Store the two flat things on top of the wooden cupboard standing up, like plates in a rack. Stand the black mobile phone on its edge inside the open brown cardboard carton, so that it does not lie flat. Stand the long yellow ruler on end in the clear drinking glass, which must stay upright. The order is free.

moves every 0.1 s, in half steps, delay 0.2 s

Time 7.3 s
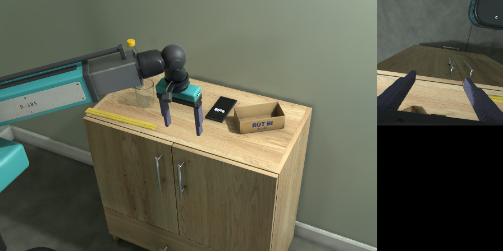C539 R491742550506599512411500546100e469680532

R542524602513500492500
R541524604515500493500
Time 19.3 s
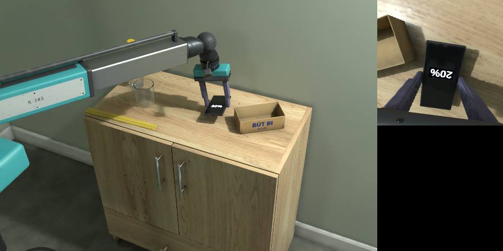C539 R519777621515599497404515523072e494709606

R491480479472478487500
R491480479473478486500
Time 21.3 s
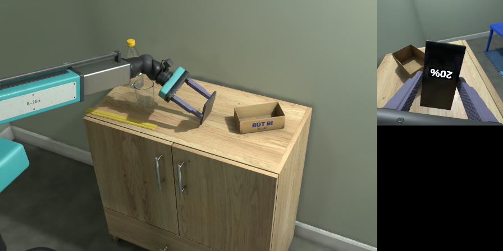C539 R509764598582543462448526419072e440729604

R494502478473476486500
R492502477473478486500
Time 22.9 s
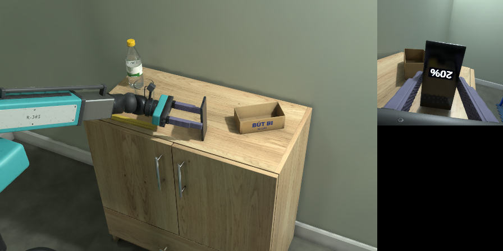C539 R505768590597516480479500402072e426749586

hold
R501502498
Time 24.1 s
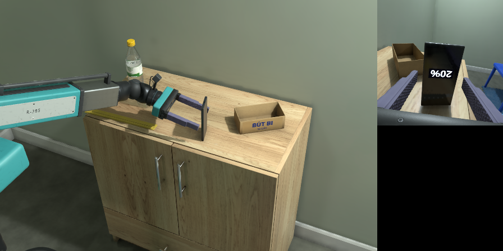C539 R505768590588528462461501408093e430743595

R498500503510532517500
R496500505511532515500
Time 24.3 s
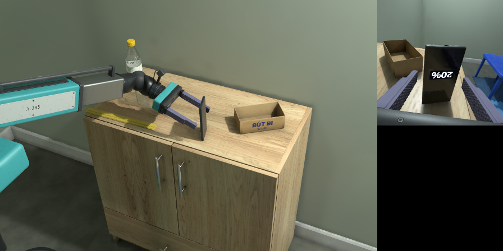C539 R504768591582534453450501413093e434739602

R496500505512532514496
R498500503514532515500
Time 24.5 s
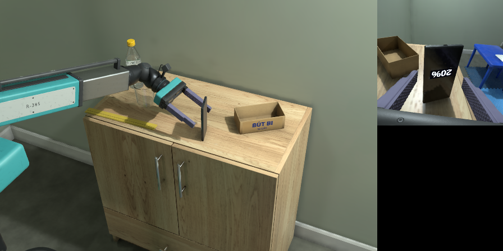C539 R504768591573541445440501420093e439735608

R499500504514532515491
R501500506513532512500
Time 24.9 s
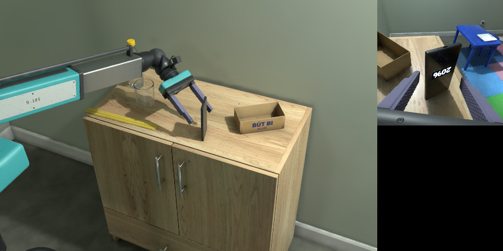C539 R503767592554553435423501436084e451728617

R501500506517532510493
R503500507516532509500
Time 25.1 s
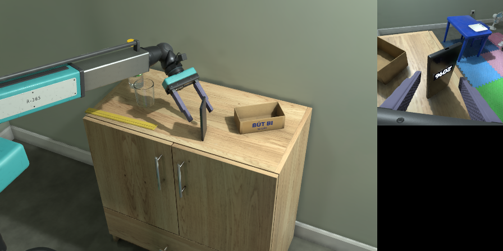C539 R503767593542560432414501448079e461723621

R504500508517532507493
R505500506518532506500
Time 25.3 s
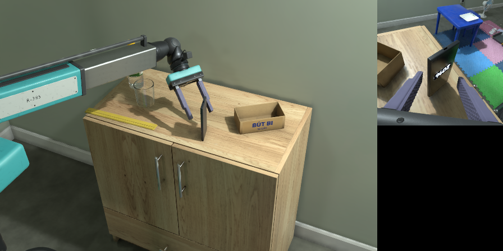C539 R503767594532565431409501459072e468720623

R506500505518532506492
R505500506518530506500
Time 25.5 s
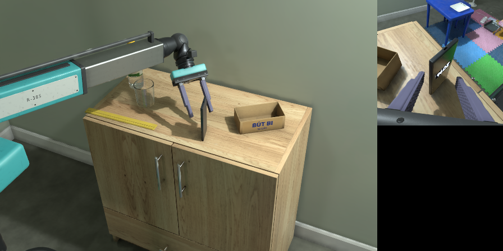C539 R503766595525569432406501467065e472718623

R507500507519530504492
R508500506520532502500
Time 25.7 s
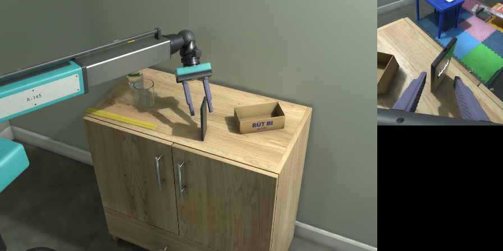C539 R504766596515574434402501478057e478715623

R509500504519532501492
R509500504519532501500
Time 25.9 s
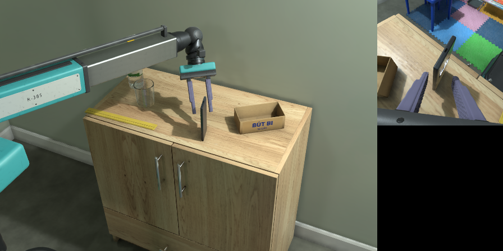C539 R504766597507578438401501489049e484712621

R509500504519530501493
R509500504516528499500
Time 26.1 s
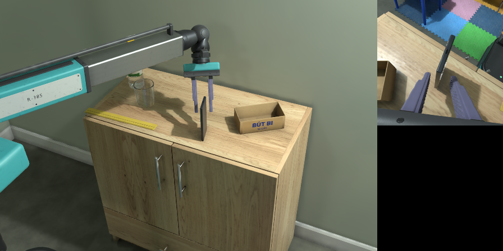C539 R506766598498583445400501504041e493709618

R508500503513522499500
R504502501508512499500
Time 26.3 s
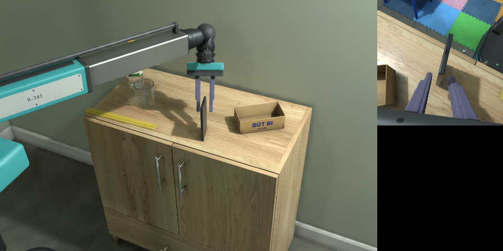C539 R506766598494586449401500512034e495708616

hold
hold
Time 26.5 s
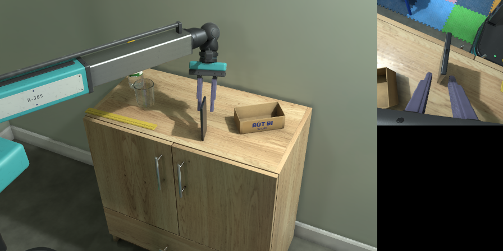C539 R507766598491588454402500520034e499706613

hold
hold
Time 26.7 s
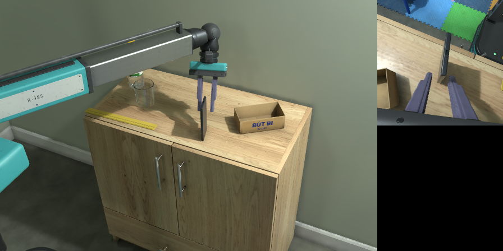C539 R507766598491588454402500520034e499706613

hold
R501502498500500500466
hold
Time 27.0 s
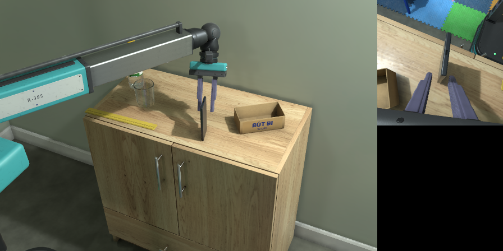C539 R507766598491588454402500520034e499706613

hold
hold
hold
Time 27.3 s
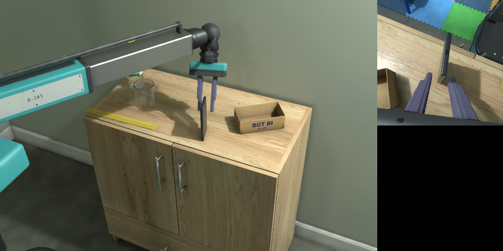C539 R507766598491588454402501520034e499706613

hold
R501496498
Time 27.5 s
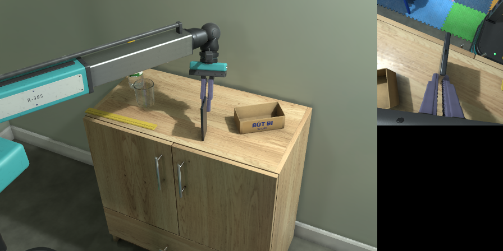C539 R507766598491588454402500520008e499706613

R504476501504504498500
R510452503509506491500
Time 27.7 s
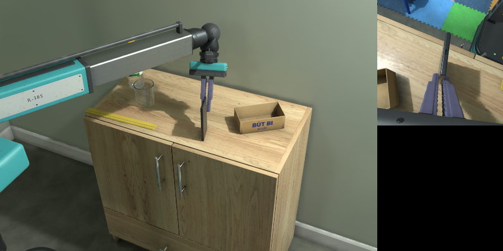C539 R507766598491588454402500520008e499706613

R520446507513510482500
R526454512516514477500
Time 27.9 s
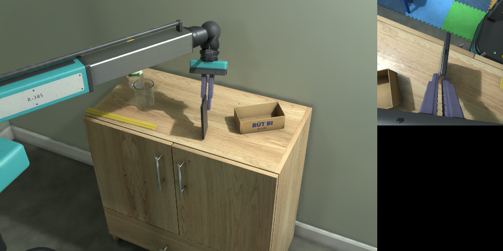C539 R508762599491589456402501522008e499704613

R529462514520516475500
R532466514522516474500
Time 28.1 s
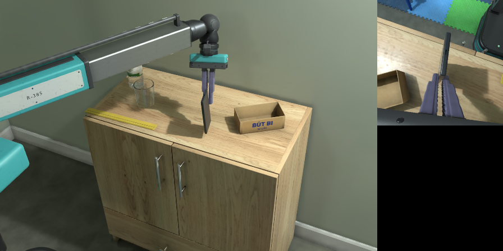C539 R510757600497592461404507526008e498697610

R531468512520516472500
R532468511519516474500
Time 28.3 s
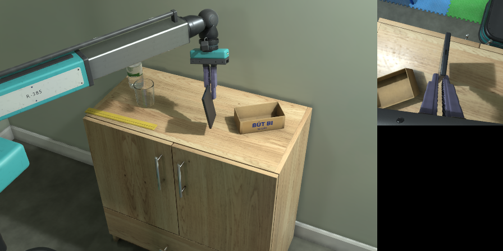C539 R513753602503595468406514533008e497691607

R531468512520516475500
R532466514522516474500
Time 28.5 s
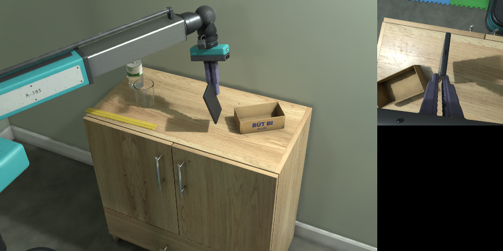C539 R516749603511596475410521539008e494687604

R532466514520516472500
R532468511520516472500
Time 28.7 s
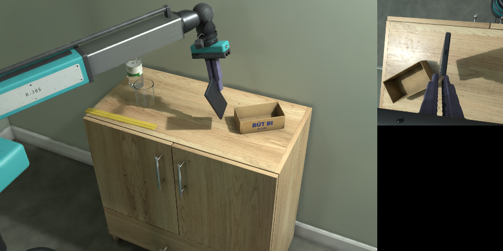C539 R520746604519596482415525546008e492684601

R533472509520516472500
R533476509522516474500
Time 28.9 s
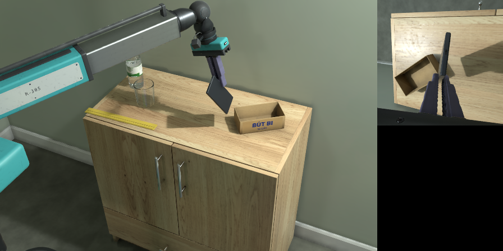C539 R524741606530595489423531555008e488680597

R535488510520516475500
R536498509520516475500
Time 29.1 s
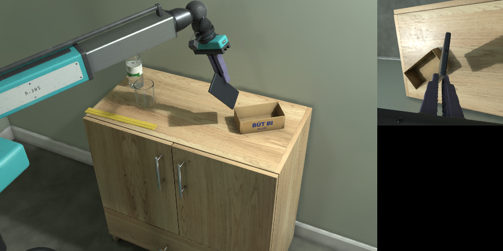C539 R526739607536593492428533560008e487680596

R537510507520514472500
R536518504520516472500
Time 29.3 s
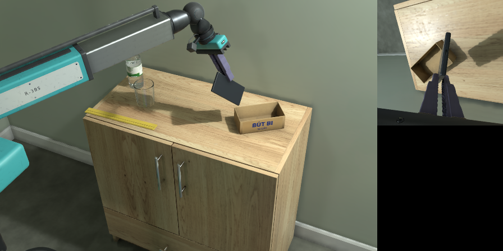C539 R530738608544590497435535567008e485680594

R535524503520516472500
R536524504520516472500
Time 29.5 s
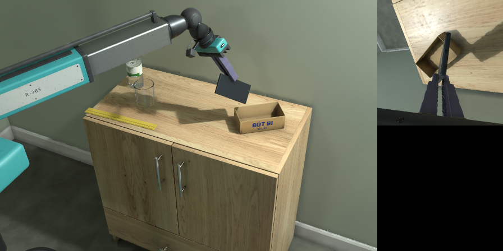C539 R534739609553585501442536573008e483683592

R535522503522516474500
R535520503522516474500
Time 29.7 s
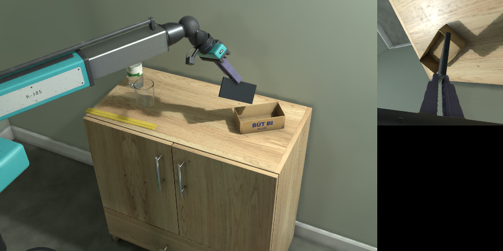C539 R539743610564577504453535581008e479692590

R533522502520516475500
R534522505519516474500
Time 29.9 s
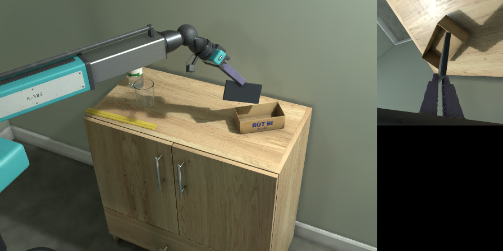C539 R543745610571570506461533586008e478698590

R535522503520516472500
R533520502520514472500
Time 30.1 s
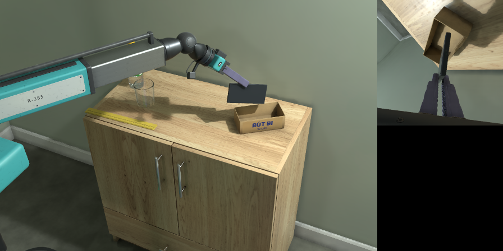C539 R546747611578563506469530590008e477704590

R529518501519512477500
R522516501516510482500
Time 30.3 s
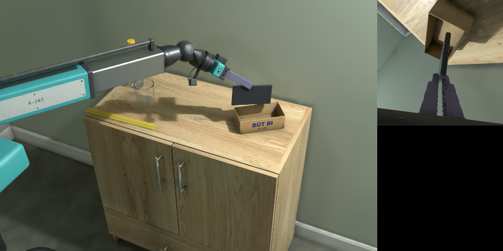C539 R549748611583556506475527593008e476708590

R513510499510506490500
hold
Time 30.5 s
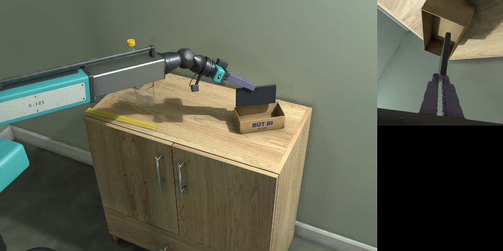C539 R552750611587549506481522596008e476715591

hold
hold
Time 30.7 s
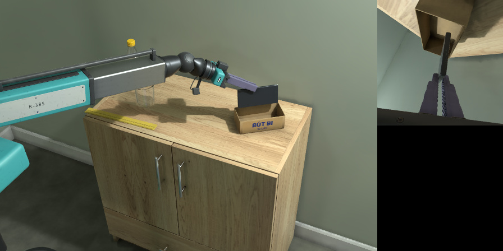C539 R553751612589546505484520597008e475718591

hold
R501526498
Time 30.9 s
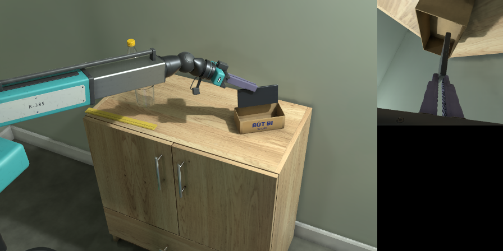C539 R553751611589546505484520597008e476718591

R501552498498500499500
R500570500
R500570503
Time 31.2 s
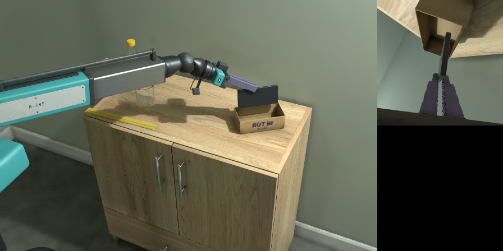C539 R553753611589546505484520597008e476719591

R499556504
R499536504
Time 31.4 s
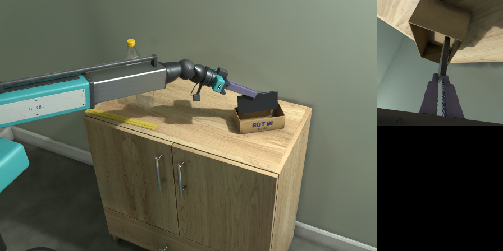C539 R553760611589546505484521596008e475726592

R498518503
R500506500
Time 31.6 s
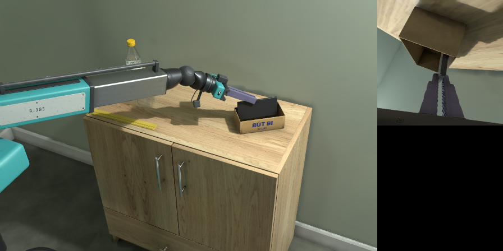C539 R553766612589546505484521596008e475732592

hold
hold
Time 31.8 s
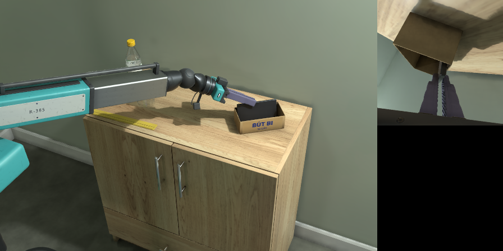C539 R553768613589546505484521596008e475734593

R501502498500502500518
hold
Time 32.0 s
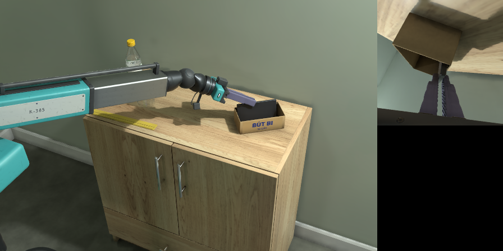C539 R553768613589546505484521596008e475734593

R501502498500500500500
hold
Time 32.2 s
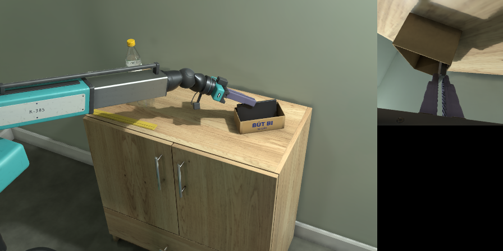C539 R553768613589546504485521597008e475734594

R500502497
hold
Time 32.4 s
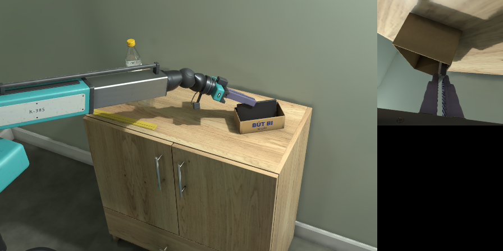C539 R553768613589546504484521596012e475734593

R491490499502500501500
R474468498502502504500
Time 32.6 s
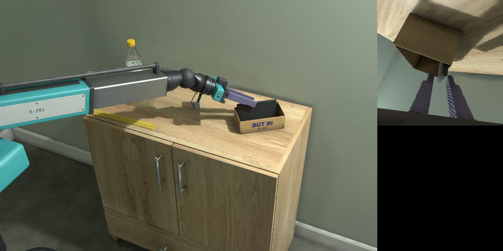C539 R553768613589546504484521596026e475734593

R445462497503506510500
R415476498504510518500
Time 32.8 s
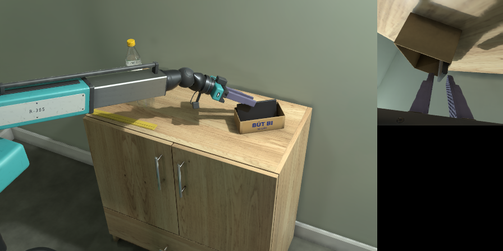C539 R551767613589546505484520597026e475733593

R396496501507514525534
R390508499509518529500
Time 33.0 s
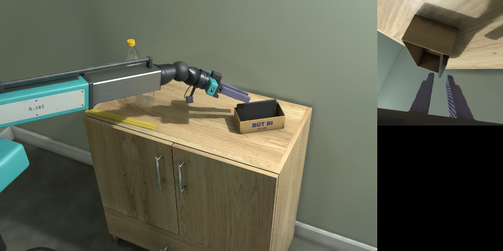C539 R544763613587550503486519597026e471727593

R387516499509518531500
R387516499509518531500
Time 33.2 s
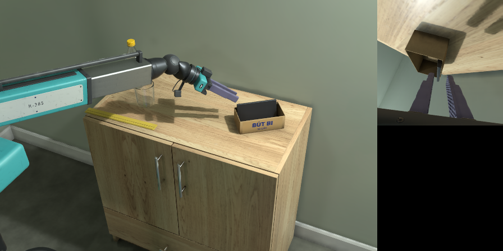C539 R530763613580560499491514599027e460719596

R386518501509518531500
R386516501509520531500
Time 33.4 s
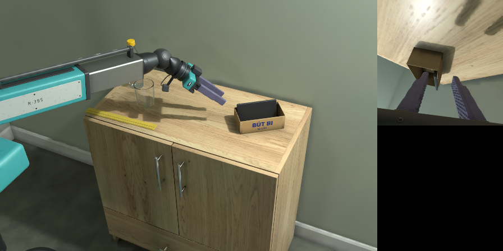C539 R518764613573568496496509599060e453715597

R384516500509520531500
R383516501510518534500
